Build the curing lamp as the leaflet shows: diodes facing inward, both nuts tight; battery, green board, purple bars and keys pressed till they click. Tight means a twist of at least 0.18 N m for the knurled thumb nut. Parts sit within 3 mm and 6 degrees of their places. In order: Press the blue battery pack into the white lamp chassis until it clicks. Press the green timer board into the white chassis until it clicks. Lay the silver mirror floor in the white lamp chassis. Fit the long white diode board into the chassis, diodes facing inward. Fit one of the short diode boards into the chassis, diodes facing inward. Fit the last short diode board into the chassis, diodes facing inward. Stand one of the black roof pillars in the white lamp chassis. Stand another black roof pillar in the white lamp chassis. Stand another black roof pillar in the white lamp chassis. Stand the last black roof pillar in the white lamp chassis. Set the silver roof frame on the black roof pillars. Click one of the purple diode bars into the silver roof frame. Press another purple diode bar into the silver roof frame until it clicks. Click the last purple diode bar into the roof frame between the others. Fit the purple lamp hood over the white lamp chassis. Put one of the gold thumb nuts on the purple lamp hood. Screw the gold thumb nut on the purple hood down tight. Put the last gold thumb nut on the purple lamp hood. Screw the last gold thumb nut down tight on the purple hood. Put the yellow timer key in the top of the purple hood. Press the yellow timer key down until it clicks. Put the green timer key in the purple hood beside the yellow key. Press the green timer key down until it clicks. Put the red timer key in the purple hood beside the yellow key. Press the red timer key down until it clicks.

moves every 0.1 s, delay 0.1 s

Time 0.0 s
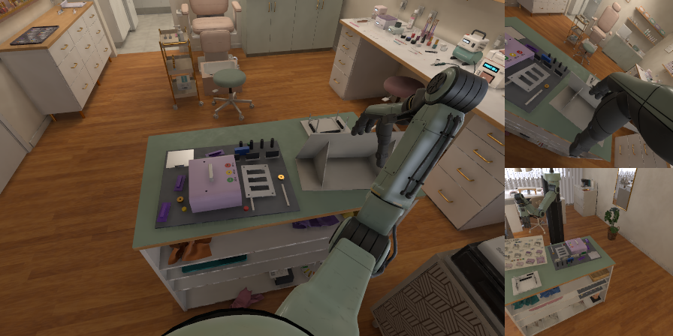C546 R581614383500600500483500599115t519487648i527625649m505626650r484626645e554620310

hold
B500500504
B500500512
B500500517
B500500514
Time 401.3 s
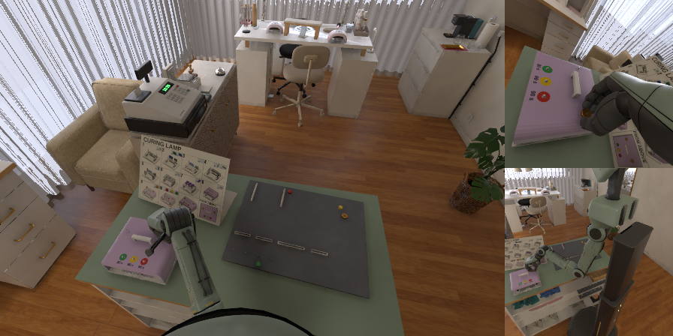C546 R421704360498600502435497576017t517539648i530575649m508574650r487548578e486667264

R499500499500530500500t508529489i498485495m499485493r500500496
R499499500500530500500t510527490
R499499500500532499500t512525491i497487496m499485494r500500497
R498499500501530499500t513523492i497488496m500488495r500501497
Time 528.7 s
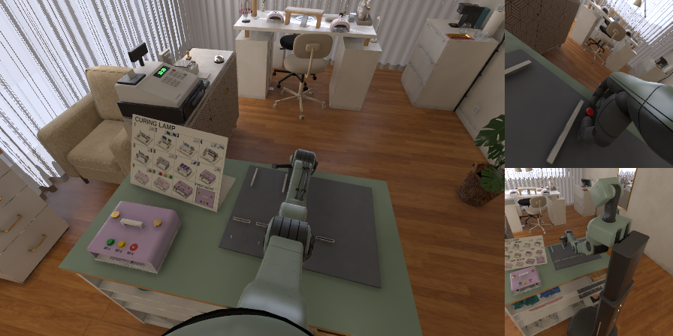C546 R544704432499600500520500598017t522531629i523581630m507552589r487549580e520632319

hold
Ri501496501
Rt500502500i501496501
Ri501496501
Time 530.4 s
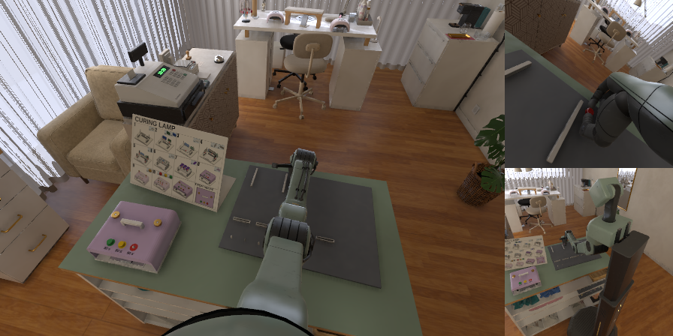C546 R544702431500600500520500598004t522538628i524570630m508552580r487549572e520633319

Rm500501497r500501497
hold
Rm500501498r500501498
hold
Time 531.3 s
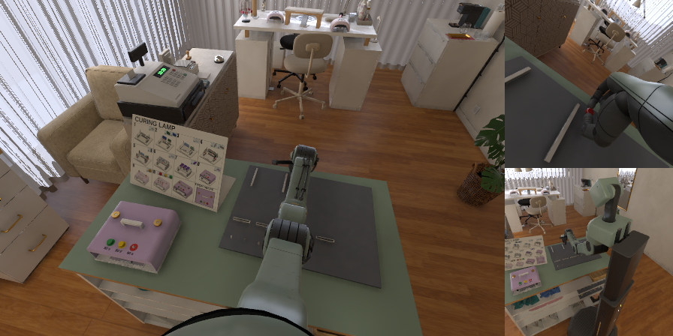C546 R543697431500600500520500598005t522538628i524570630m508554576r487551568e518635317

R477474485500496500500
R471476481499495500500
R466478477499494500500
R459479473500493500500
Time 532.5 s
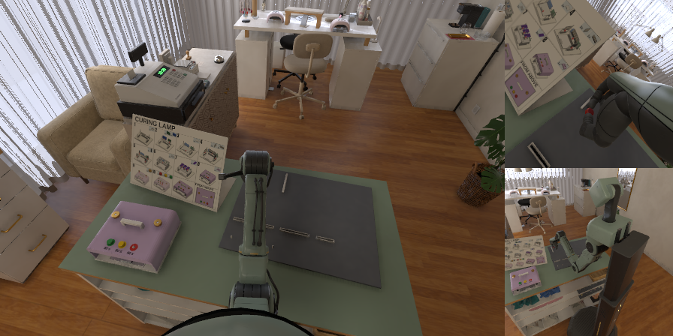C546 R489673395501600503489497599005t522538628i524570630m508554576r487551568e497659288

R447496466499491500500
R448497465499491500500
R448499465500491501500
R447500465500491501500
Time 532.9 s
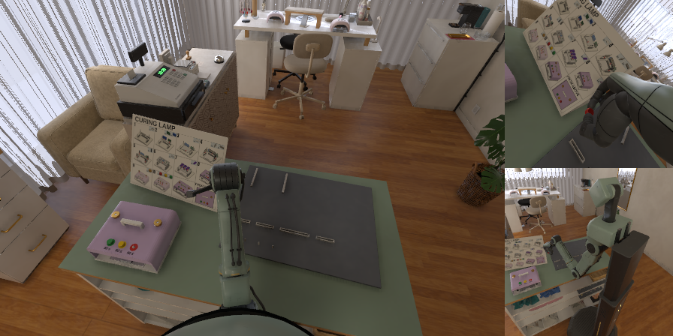C546 R467671380501600504476497597005t522538628i524570630m508554576r487551568e491663278

R447500466499491501500
R447500466499491501500
R447500466500491500500
R447501465500491500500
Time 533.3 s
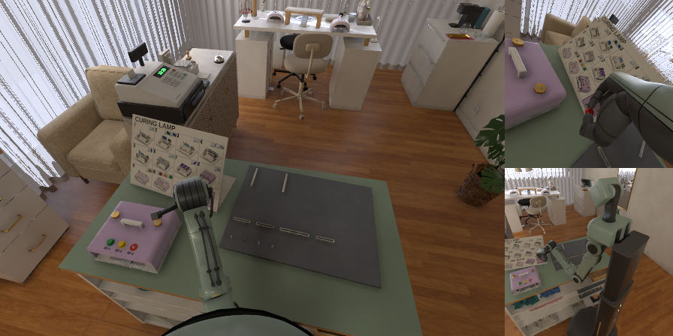C546 R443671365500600504463496593005t522538628i524570630m508554576r487551568e485665271

R448501465500491501500
R450500467500492501500
R453502469500492501500
R458505473500493501500
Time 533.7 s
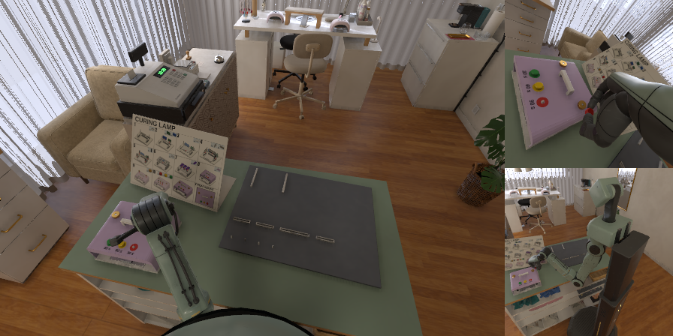C546 R421671350500600505452495588005t522538628i524570630m508554576r487551568e481666266

R466509478499494501500
R475513483499495501500
R484515489
R493514495500499501500
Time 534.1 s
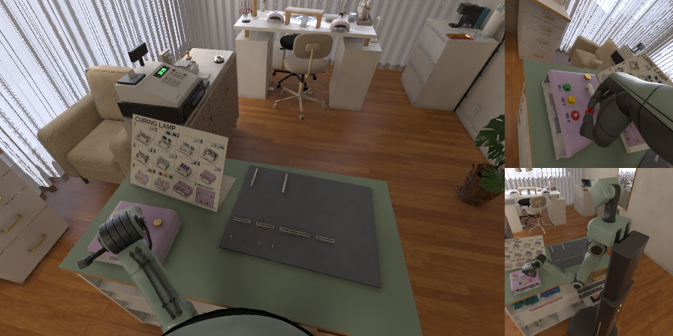C546 R408676340499600504445496583005t522538628i524570630m508554576r487551568e479666263

R498510499
hold
R501501500
hold
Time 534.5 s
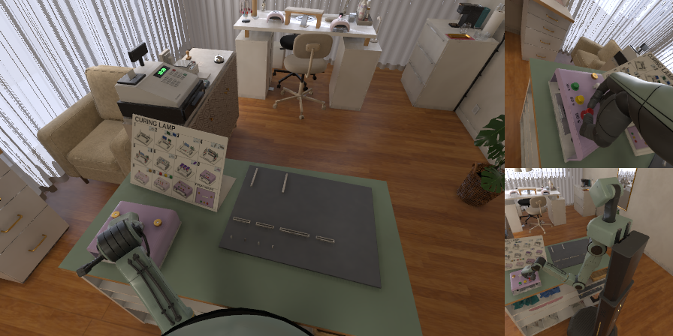C546 R406679340498600505445495583005t522538628i524570630m508554576r487551568e480666261

hold
R500502500
R500504501500500501500
R500505501
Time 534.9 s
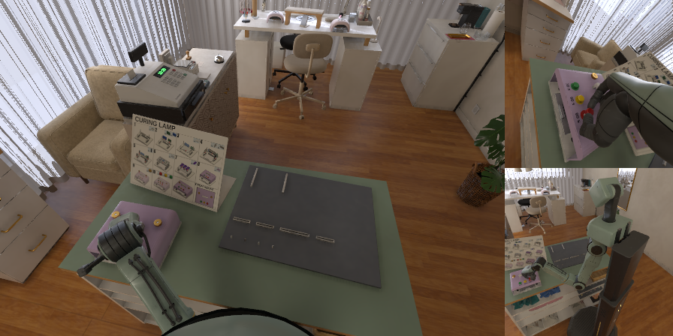C546 R406680340498600505445495583005t522538628i524570630m508554576r487551568e481667261

R500504500
R500503499
R500503500
R500504500
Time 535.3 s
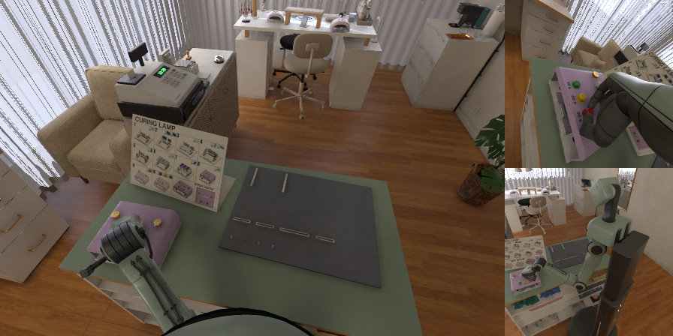C546 R406682340497600505445495583004t522538628i524570630m508554576r487551568e481667260

hold
R500502500
hold
R500502500
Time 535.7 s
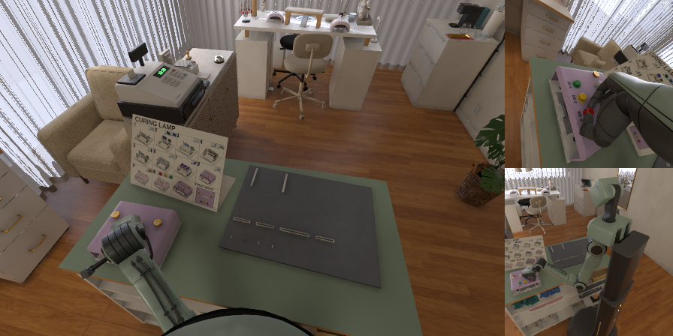C546 R406682340497600505445494583004t522539628i524570630m508554576r487551568e481667260

hold
hold
Rt500502499i500497499
R500501500t500500501i500499500
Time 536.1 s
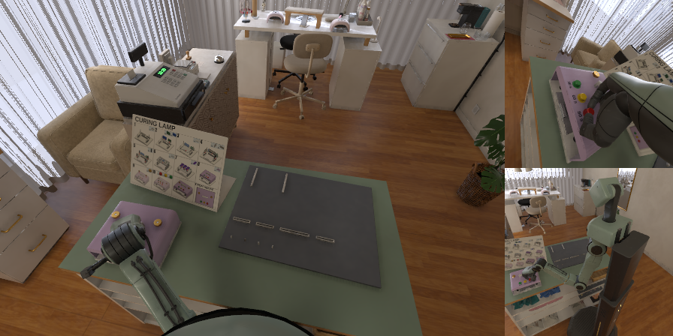C546 R406682340497600505445494583004t522538628i524570630m508554576r487551568e481667260

Rt500499500i500501500
R500499500
R501497500t500499500i500501500
R500494500t500498500i500501500
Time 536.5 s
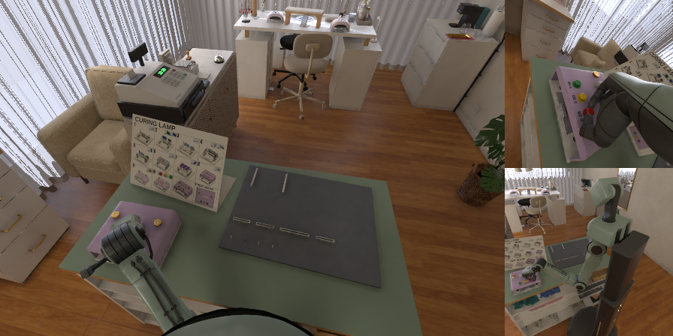C546 R406682340497600505445495583007t522537628i524572630m508554576r487551568e481667260

R500491500t500494502i499505500m500500501r500500501
R499489502t500491502i498511500m500499506r500498505
R493489512t500490502i498513500m500500507r500499506
R488492520t500494500m500500507r500499507
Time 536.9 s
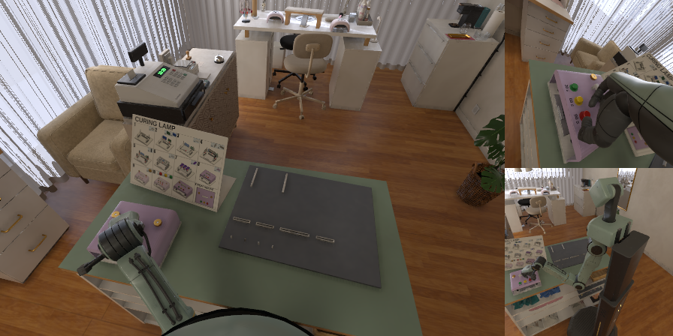C546 R405677342497600505445494583020t522528630i523581630m508553581r487549572e478666264

R491499515t500498499m500500507r500499507
R497506505m500499506
R500508500
R501508499m500500502r500500501
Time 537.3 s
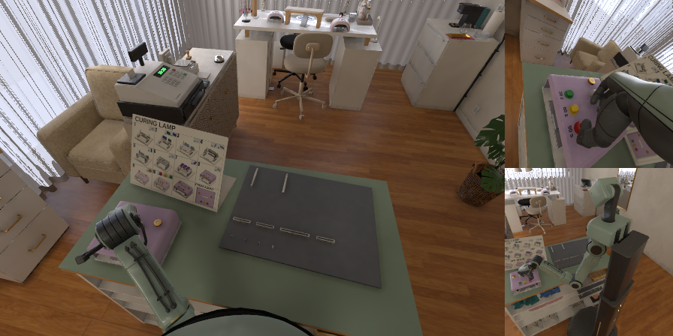C546 R403679346497600504445495583024t522526629i522586630m508552588r487548579e476665266

R500509500r500500501
R500510500m500500501
R500509500t501499501
R500506500
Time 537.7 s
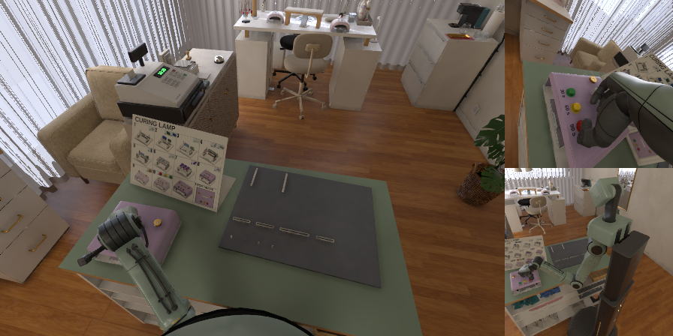C546 R402681346497600505445495583023t521527628i522586630m508552589r487548580e477665266

R500501501
R500496501
R500490500t501499502
R501487500t500500501
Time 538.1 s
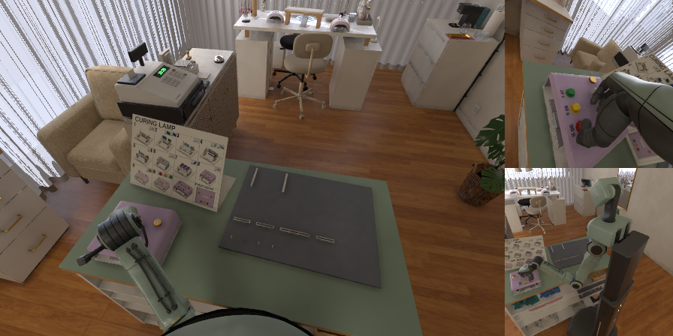C546 R403678346497600505445495583024t523526629i522586630m508552589r487548580e477665266

R501492500t499500500
R500497500t500500499
hold
hold
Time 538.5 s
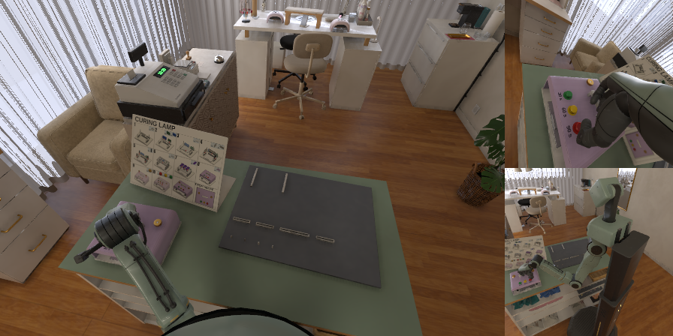C546 R403676346497600505445495583024t522526629i522586630m508552589r487548580e476664267

hold
R500497500
R500495500
R500496500
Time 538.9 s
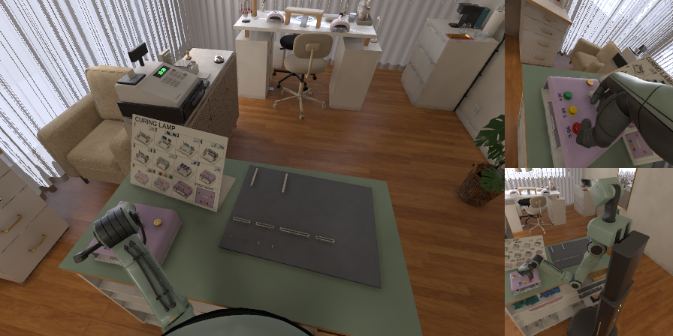C546 R403675346497600505445495583024t522526629i522586630m508552589r487548580e475664267

hold
hold
R500495500t500498500i500502500
R500489500t499495503i499505503
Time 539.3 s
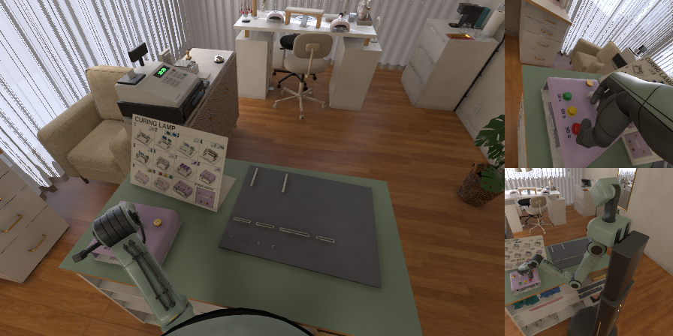C546 R403674346497600505445495583024t522526629i522586630m508552589r487548580e475664267

R499481499t497492509i498508508
R499473496t496490514i497509513
R497464491t498490515i498511516
R495459485t501489511i499509511
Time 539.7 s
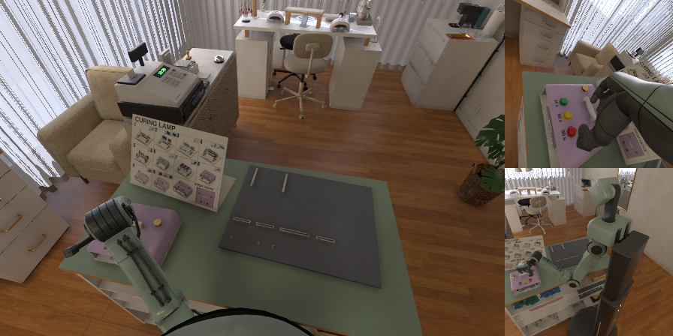C546 R402662344497600505445494583041t519515642i519598644m508552589r487548580e471662271

R491459476t502490506i500510506
R489463468t502490502i500510501
R488473465t502489501i500511500
R488484466t502488500i501511500
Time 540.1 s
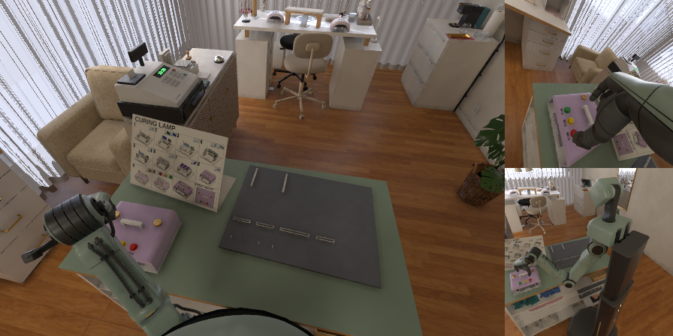C546 R398647331497600505445494583061t521502649i519612650m508552589r487548580e462659272

R489495471t498488500i500511500
R492502477t497489499i500510499
R495506485i500506499
R497506492
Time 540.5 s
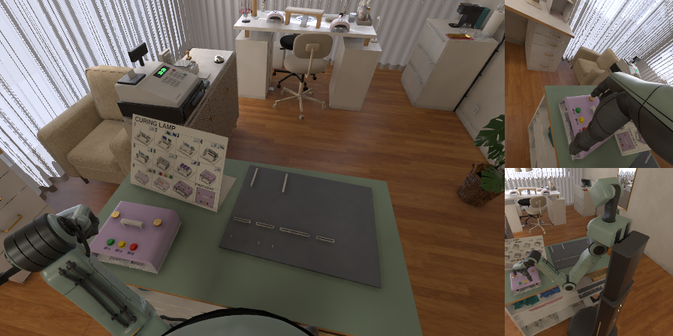C546 R394647321497600505445494583082t520488648i519625648m508552590r487548580e460659267

R499504497
hold
hold
hold
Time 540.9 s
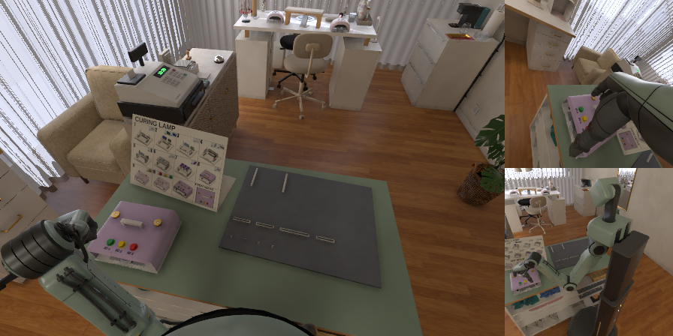C546 R394648320497600505445495583082t519487648i519625648m508552590r487548580e461660267

hold
hold
hold
hold
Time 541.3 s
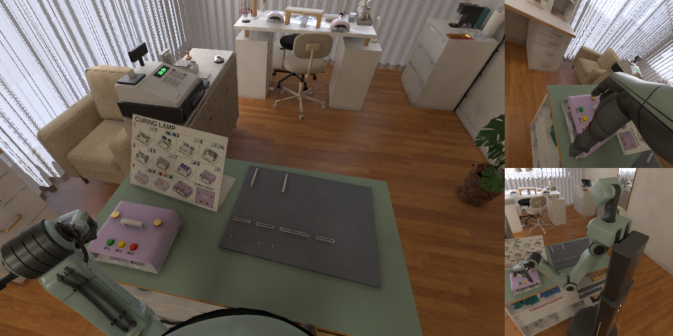C546 R394648320497600505445495583082t519487648i519625648m508552590r487548580e461660267

hold
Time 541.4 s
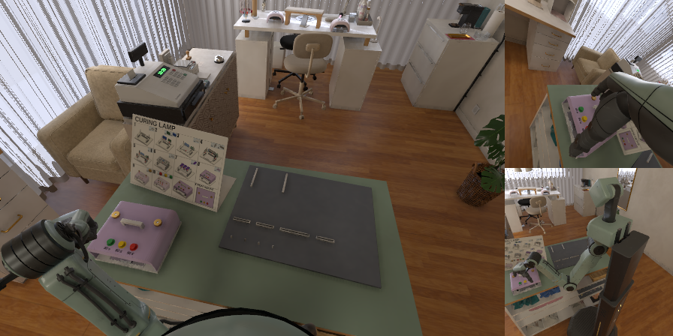C546 R394648320497600505445495583082t519487648i519625648m508552590r487548580e461660267

hold
hold
hold
hold
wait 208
done
